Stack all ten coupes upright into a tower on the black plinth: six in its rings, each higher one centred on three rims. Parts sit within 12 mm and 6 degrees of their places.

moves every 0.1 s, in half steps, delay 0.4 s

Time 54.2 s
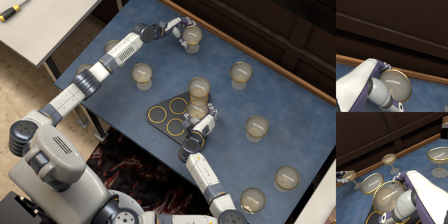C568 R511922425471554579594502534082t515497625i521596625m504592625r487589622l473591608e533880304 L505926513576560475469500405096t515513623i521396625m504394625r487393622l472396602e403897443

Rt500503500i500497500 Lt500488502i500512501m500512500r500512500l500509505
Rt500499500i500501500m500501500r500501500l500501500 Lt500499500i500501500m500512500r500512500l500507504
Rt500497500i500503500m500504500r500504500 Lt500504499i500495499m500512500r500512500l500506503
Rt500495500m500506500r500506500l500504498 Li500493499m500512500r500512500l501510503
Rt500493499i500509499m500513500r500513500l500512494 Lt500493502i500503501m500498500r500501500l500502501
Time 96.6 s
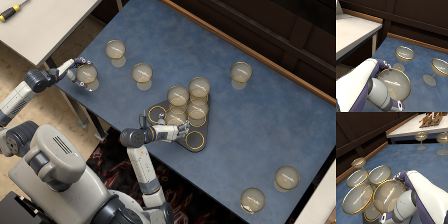C568 R488923416525563574594504465085t515498624i521601625m504595626r487592622l472593608e473939325 L397926469574567490487500401084t515502624i521400625m504407626r488407622l472404607e300914392

Lt501486500i499509501
R500498500m500501500r500501500 Li499510501
R499490496l500499500 L503494500m500502500
R501480487e510496500 L504488499500502500500
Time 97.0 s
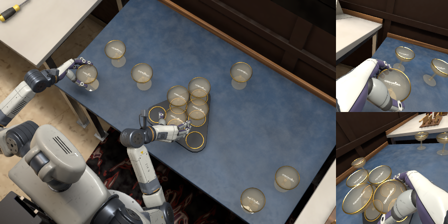C568 R488923416525563574594504465096t515487623i521606624m504606626r487605622l472605602e473939325 L397926469574567490487500401081t515499625i521402625m504405626r487410622l472409609e300913392

R514466475e519494499 L511478495
R534458464500502500500e527492493 L522474490500502500500
R562456457e539492483 L538470481500504500500
R586462455500502500500e548490471 L552472473500506500500
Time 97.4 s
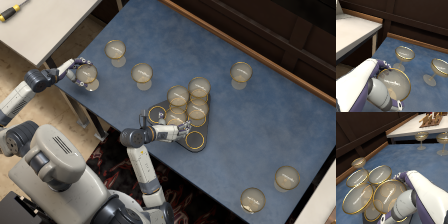C568 R488922416525563574594504465096t515487623i521606624m504606626r487607621l472604602e473939325 L397925469574567490486500401079t515499624i521403625m504406626r487409622l472409609e300913392

R601472456499502498500e555488459 L563474468500506500500
R606478456499504498500e553486453 L572476464500506500500
R606484453e550486446 L573476461500506500500
R605488451499504498500e545486442 L572476460500506500500
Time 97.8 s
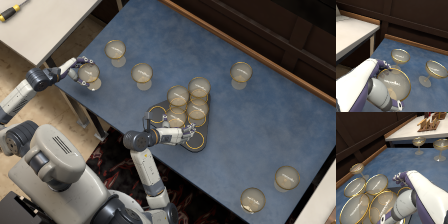C568 R497914408525563574593504465096t515487623i521606624m504606626r487607621l472604602e480937321 L403920466573567488484500401079t515499624i521403625m504406626r487409622l472409609e302914397

R603490445e543484436 L573476458500506500500
R600492440497504500500e539482434 L573476458500506500500
R597494432e534480430 L572480457500506500500
R593494428496504501500e529478426 L572480457500508500500
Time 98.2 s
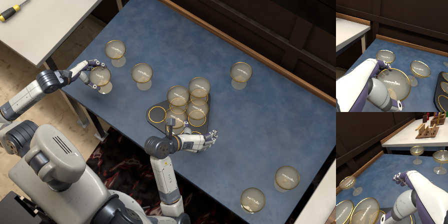C568 R515910401527563573593503463096t515487623i521606624m504606626r487607621l472604602e488935314 L415916459573567486481500402079t515499624i521403625m504406626r487409622l472409609e307916404

R590494423e522478426 L574484456500508500500
R587494422496504501500e520476427 L574488456500506500500
R588498419494504499500e517474427 L576496455500506500500
R586500420493504500500e514472432 L575500457500506500500
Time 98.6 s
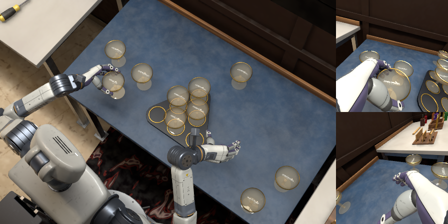C568 R538908387528564571592502461096t515487623i521606624m504606626r487607621l472604602e498931297 L431911450572567482476500403079t515499624i521403625m504406626r487409622l472409609e322921417

R587502422494504502500e510472437 L575508457500506500500
R588504424494504502500e510472444 L575516460500506500500
R591508427494502502500e510472452 L569522466499506498500
R592510433491502501500e513472462 L561524472499506498500
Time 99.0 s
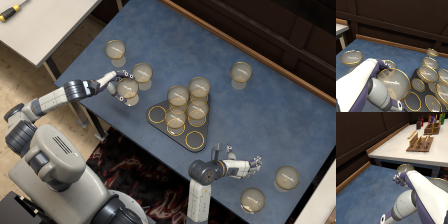C568 R553907373530566569591501459096t515487623i521606624m504606626r487607621l472604602e501927286 L444910442571567480473500404079t515499624i521403625m504406626r487409622l472409609e335926421

R584512446493504500500e513476476 L548524478
R570516461494504502500 L539522485500502500500
R549516476 L526518492500502500500
R531510488 L515510497
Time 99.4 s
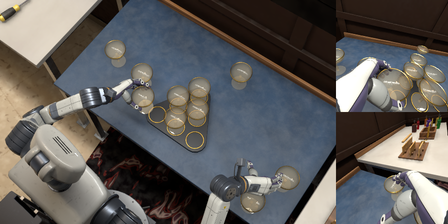C568 R574909356530570565591501458096t515487623i521606624m504606626r487607621l472604602e503920273 L461913433570567476468500405079t515499624i521403625m504406626r487409622l472409609e353932420

R512506496
R504502499 L500502500
hold
hold
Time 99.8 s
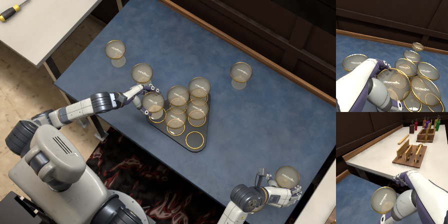C568 R586911349530573562590501456096t515487623i521606624m504606626r487607621l472604602e505917271 L468917431570567475466500406079t515499624i521403625m504406626r487409622l472409609e357934418

hold
R502510506 L503504500
R505522514 L504508499501500502500
R510538522 L506514498
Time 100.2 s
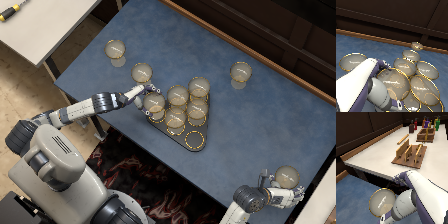C568 R588912349530573562590500456096t515487623i521606624m504606626r487607621l472604602e505917272 L468918430570567475466500406079t515499624i521403625m504406626r487409622l472409609e358934418

R514546527 L504516499501500502500
R514548527 L503518500501500502500
R510544525499500498500 L502516499
R508532519 L502512499
R505520511e502502506 L500508500t500487501i500509502
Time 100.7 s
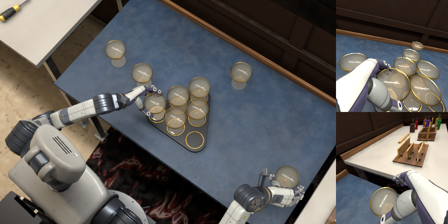C568 R589917352530573562590500456096t515487623i521606624m504606626r487607621l472604602e505920275 L469920430569567475466500406079t515499624i521403625m504406626r487409622l472409609e358935417

R503508505
hold
R500500500
Rt500506502i500491502m500494500r500494500l501482507 Lt499490501i500507501
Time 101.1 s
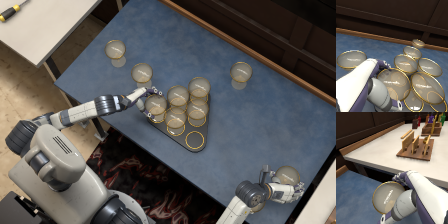C568 R591925356530573561590500456096t515487623i521606624m504606626r487607621l472604602e504922278 L469922430569568475466500406079t515499624i521403625m504406626r487409622l472409609e357935416

Rt500512502i500482502m500488500r500488500 Lt500497500i500503500m500501500l500499500
Rt500511501m500489500r500488500 Lt500501500i500499500m500499500r500499500
Rt499503501i500502500m500489500r500488500 Lt500503500i500496500m500496500r500496500l500497499
Rt500497500m500488500r500489500 Lt500504500i500496500m500494500r500494500l500496498
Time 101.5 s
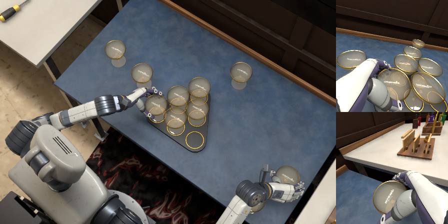C568 R592926357530573562590500456096t515489623i521604624m504605626r487605622l472599604e504921278 L469923430569568475466500406080t515499624i521402625m504406626r487409622l472409609e357935416

Rt500505501i499496501m500501500r500497500l500504500 Lt500512498i499497500m500489500r500486500l500490495
Rt500514502i499490501 Lt500510499i499497500r500488500l500492496
Rt500519501i500489500m500501499 Li499497499
Rt500515501m500498499 Li500498499l499494497
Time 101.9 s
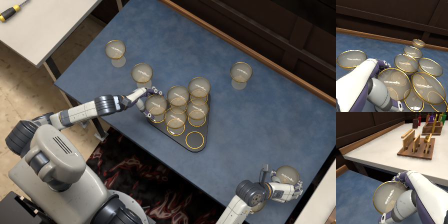C568 R591926357530573562590500456086t515493624i521597625m504592626r487590622l473586609e504922278 L469923430569568475466500406086t515502624i522398625m504404626r487407622l472407608e357935416

Ri500489501m500497500 Li500497499l499495497
Rt500511501
hold
Li500501500
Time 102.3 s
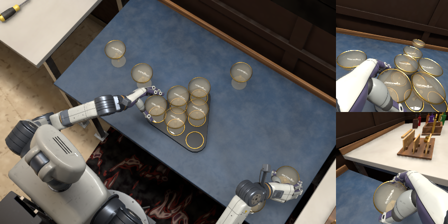C568 R591926357530573562590500456080t515499625i521596625m504593625r487589622l473590609e504922278 L469923430569568475466500406096t515513623i521395624m504394626r487394622l472400604e357935416

hold
hold
hold
hold
hold
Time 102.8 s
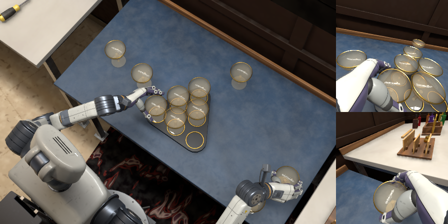C568 R592926356530573562590500456080t515499625i521595625m504593625r487589621l473590609e504921278 L469923430569568475466500406096t515513623i521393624m504394626r487394622l472399604e357935416

R500498500
R498492501500498500500 L497496500
R491482504500494500500 L494490502500498500500
R474474511500490500500 L488482504500496500500
R454472522500486500500t502511501i499489501 L483474507500492500500
R431474534500480500500 L476464512500490500500
R413480543500476500500e491502487 L471458518500488500500
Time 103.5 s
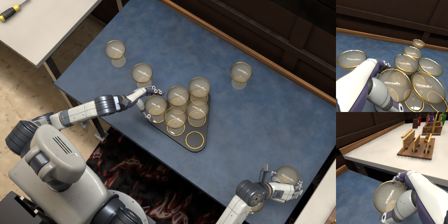C568 R591926357530573562590500456080t515499625i521595625m504593625r487589621l473590609e504921278 L469923430569568475466500406096t515513623i521394624m504394626r487394622l472399604e357935416

R405484549500472500500e489502488 L466454528500488500500
R403486553500472500500e491504494 L461456539500486500500
R404486555501472502500e492506503 L461464552500484500500
R404488555501472502500e496508508 L462476561500484500500
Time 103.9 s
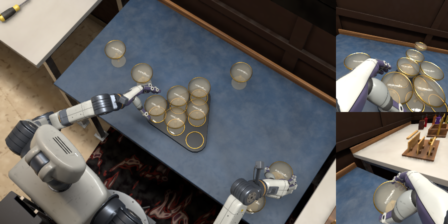C568 R581920362523573565594499467080t516499625i521595625m504593625r487589621l473590609e503921276 L465917432570568479471500404096t515513623i521394624m504394626r487394622l472399604e357934417

R404488555500472500500e498508511 L463488565500484500500
R404488555500472500500e500508517 L464496567500484500500
R404488555500474500500e500508522 L464502567500482500500
R403490553500474500500 L464508567499482498500
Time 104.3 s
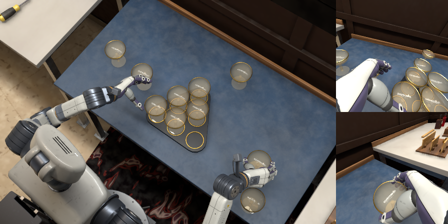C568 R563917371512573568598499483080t516499625i521595625m504593625r487589621l473590609e502922275 L459909439572568485480500402096t515513623i521394624m504394626r487394622l472399604e356932420

R403494550500474500500 L469514561499484498500
R401496550501472502500t500511501 L475516554500488500500
R401500550501472502500 L482516544502490499500e482496498
R406504546498474501500 L490516534502490499500e486498498
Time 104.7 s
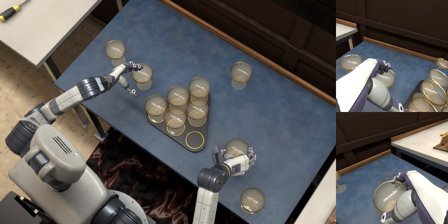C568 R541915383498573569600499503080t516499625i521595625m504593625r487589621l473590609e502924280 L451908455573568495493500400096t515513623i521394624m504394626r487394622l472399604e349930423

R419508542500478500500 L496512522e495500496
R435512536500482500500 L499508513500496500500e500502497
R458514527500486500500
R477512519 L500502500
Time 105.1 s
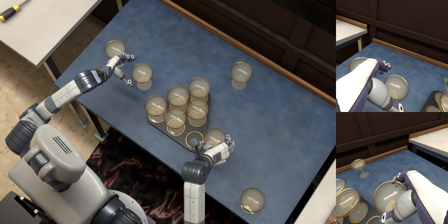C568 R523914392487573568598500520080t515499625i521595625m504593625r487589621l473590609e500927285 L446910464574567500500500400096t515513623i521394624m504394626r487394622l472398604e346929422

R492508510500496500500
R498504504
L500500500
hold
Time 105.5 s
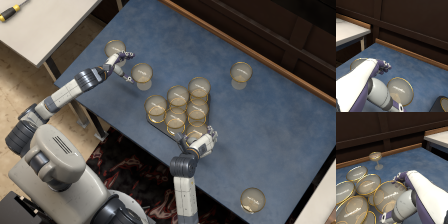C568 R509917400478573565594499533080t515499625i521595625m504593625r487589621l473590609e498930291 L446912468574567503504500400096t515513623i521394624m504394626r487394622l472398604e345929422

hold
hold
hold
hold
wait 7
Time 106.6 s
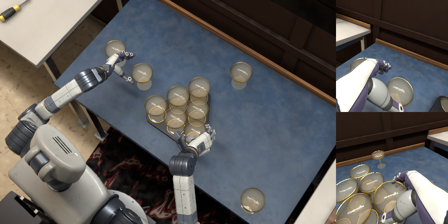C568 R508918401477573564594499534080t515499625i521595625m504593625r487589621l473590609e498930292 L446912468574567503504500400096t515513623i521394624m504394626r487394622l472397603e345929422

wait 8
Rt499510501i500489501
hold
hold
hold
hold
Rt502511501
hold
hold
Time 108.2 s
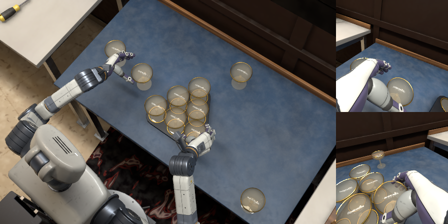C568 R508918401477573564594499534080t514499624i521595625m504593625r487589621l473590609e498930292 L446912468574567503504500400096t515513623i521394624m504394626r487394622l472397603e345929422

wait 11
R500504503 L507510500
R498508504 L514522500
R497512507498500501500 L524538500
R499514506 L530546501
R500514503 L530548501
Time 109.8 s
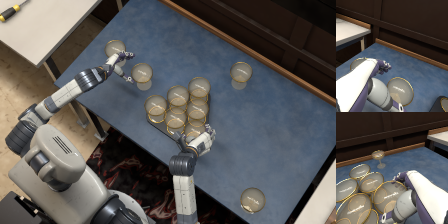C568 R508918401477573564594499534080t515499624i521595625m504593625r487589621l473590609e498930292 L446912468574567503504500400096t515513623i521394624m504394626r487394622l472397603e346929421

R498514501 L526542502
R498510501 L520532501
R500506500 L513520501
L507510500
